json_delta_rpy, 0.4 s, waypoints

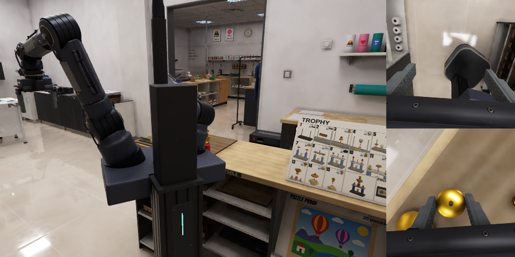R 493 -459 926, -9 -33 -94, -96 28 0, 46. L 278 441 1183, 0 0 -100, 50 -86 0, 110. Base. Camera -874 255 1361, 88 -40 -27, -41 -91 0

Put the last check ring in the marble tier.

{"right": {"position": {"x": -123.0, "y": -66.1, "z": 66.3}, "rotation": {"roll": 0.0, "pitch": -0.1, "yaw": -1.8}, "grip": 0.33}, "left": {"position": {"x": 0.0, "y": -0.1, "z": 0.2}}, "base": {"forward": 0.0, "left": -0.1, "turn_left": 0.0}}
